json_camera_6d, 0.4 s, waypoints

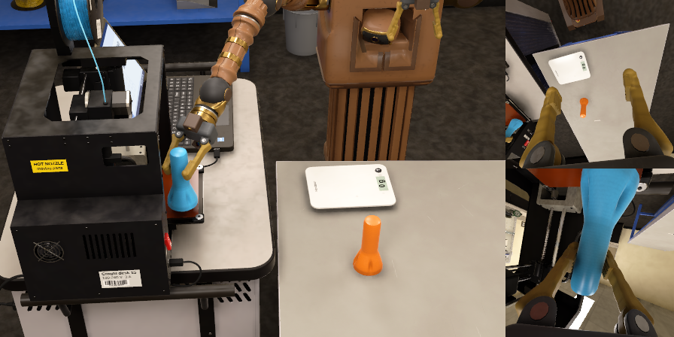R -165 2 1720, -38 84 -38, 91 25 -34, 32. L 390 -325 1883, 2 79 62, 100 -4 3, 100. Camera 1260, -1 -79 -61
{"right": {"position": [-0.165, 0.002, 1.720], "rotation": [0.190, 0.476, 0.859, 0.907, 0.251, -0.339], "gripper": 0.032}, "left": {"position": [0.390, -0.325, 1.883], "rotation": [-0.052, -0.615, 0.787, 0.999, -0.045, 0.031], "gripper": 0.100}}

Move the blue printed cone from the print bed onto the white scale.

{"right": {"position": [-0.037, -0.054, 1.757], "rotation": [0.139, 0.465, 0.874, 0.954, 0.173, -0.244], "gripper": 0.028}, "left": {"position": [0.390, -0.326, 1.883], "rotation": [-0.052, -0.614, 0.788, 0.999, -0.044, 0.032], "gripper": 0.100}}
